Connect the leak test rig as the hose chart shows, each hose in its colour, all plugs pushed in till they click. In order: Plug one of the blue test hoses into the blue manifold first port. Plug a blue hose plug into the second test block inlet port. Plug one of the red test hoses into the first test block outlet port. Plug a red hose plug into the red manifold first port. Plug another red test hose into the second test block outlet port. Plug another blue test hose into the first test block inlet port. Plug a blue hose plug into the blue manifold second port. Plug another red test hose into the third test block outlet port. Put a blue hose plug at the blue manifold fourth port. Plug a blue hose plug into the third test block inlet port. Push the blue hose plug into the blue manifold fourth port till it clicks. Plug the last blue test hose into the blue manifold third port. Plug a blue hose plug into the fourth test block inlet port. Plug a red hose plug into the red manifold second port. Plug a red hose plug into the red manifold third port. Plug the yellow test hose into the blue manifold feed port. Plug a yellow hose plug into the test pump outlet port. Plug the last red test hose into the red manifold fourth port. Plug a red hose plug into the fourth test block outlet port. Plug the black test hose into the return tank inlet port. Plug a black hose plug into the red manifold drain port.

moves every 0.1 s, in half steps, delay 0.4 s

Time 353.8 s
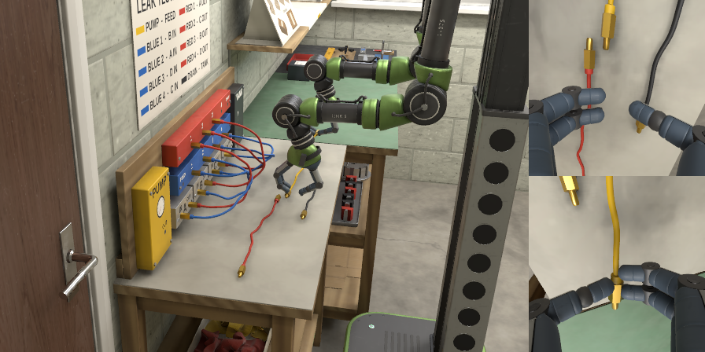C523 R547673739476596514407473526004t500489626i512510631m488510630e625603712 L521677628480598505596521480023t500521629i512480631m488480631e597603606

R502498501502500501500
hold
hold
L502500501
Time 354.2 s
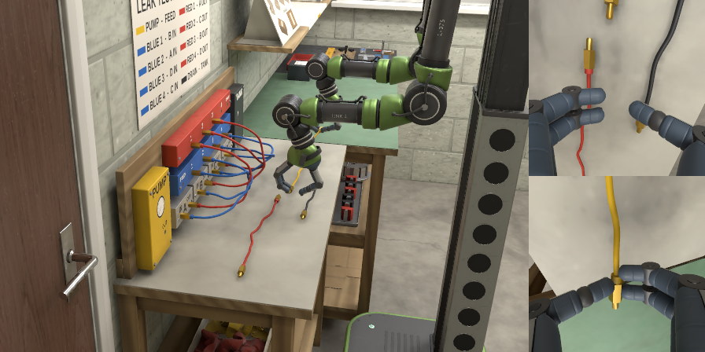C523 R549673745478596517407474527004t500489626i512510631m488510631e625603712 L521677628480598505596521480023t500521629i512480631m488480631e597603606

L500498509
L501498522
L502496545502502501500
L505494568502504501500
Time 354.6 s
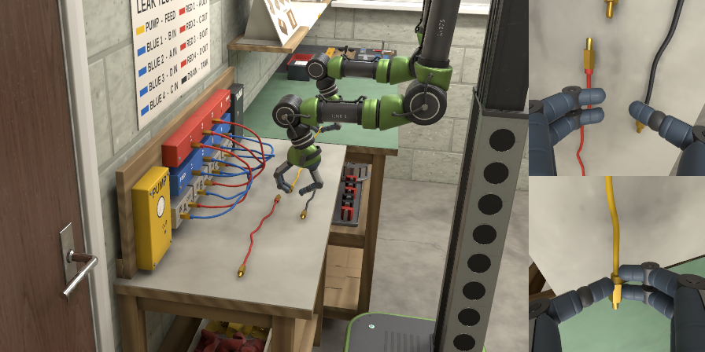C523 R549673746478596518407474527004t500489626i512510631m488510631e626603712 L521677628480598505596521480023t500521629i512480631m488480631e597603606

L507494590503506499500
L507494604502508496500
L506496605502508494500
L508496597501506494500
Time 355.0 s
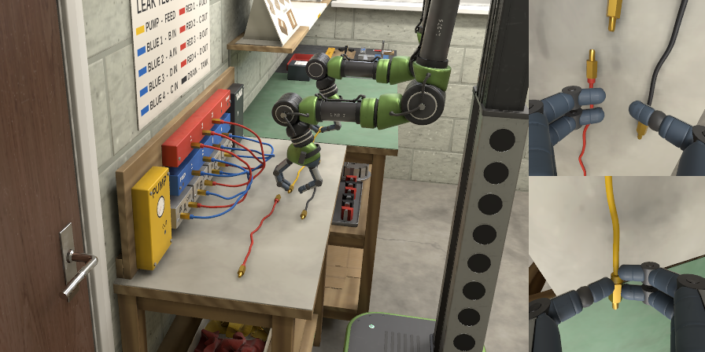C523 R549673746478596518407474527004t500489626i512510631m488510631e626603712 L521676633480598505596521480023t500521629i512480631m488480631e596603606

L507496575500504496500
L504496552
L501498527501502498500
hold
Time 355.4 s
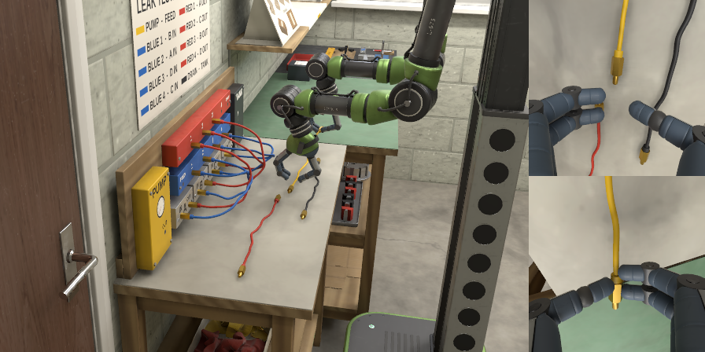C523 R549673746478596518407474527004t500489626i512510631m488510631e626603712 L522676651482598506595519476023t500521629i512480631m488480631e590602610

hold
hold
L497536501496500489500
L495568502492500479500
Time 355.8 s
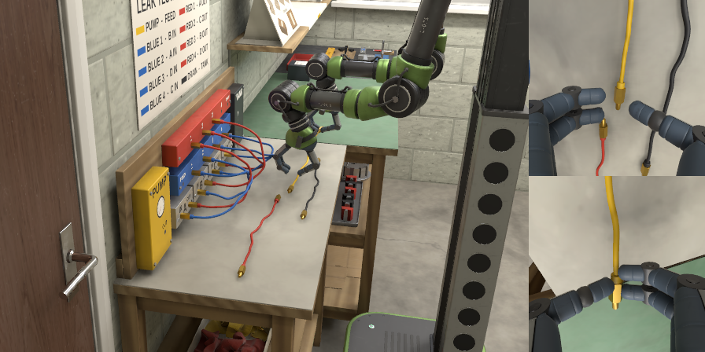C523 R549673746478596518407474527004t500489626i512510631m488510631e626603712 L522675659484598506595517475023t500521629i512480631m488480631e586601614

L495576502492500479500
R500500500 L497558501
L501536498
L503522497
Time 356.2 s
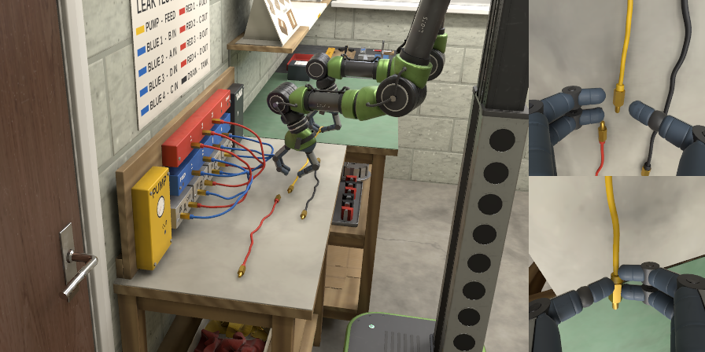C523 R549673746478596518407474527004t500489626i512510631m488510631e626603712 L522679660487599505596514474023t500521629i512480631m488480631e584601615

L503514497
hold
Lt500503503
Lt500500504i500504500m500504500
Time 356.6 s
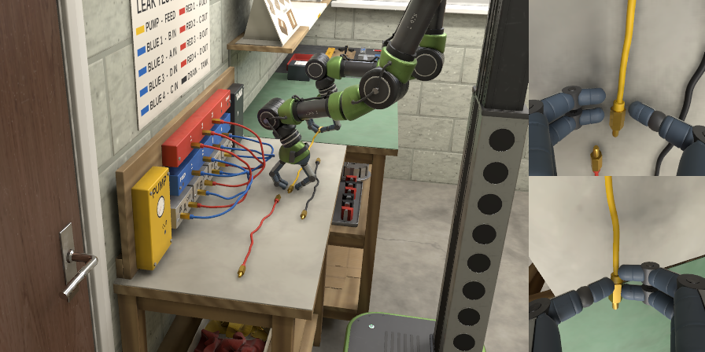C523 R549673746478596518407474527004t500489626i512510631m488510631e626603712 L521688660495600502596506474023t500520628i512480631m488480631e575598621

L499510497t500499503i500505500m500505500
Li500505500m500505500
L496508498t500498503i500505500m500505500
L496504498i500505500m500505500
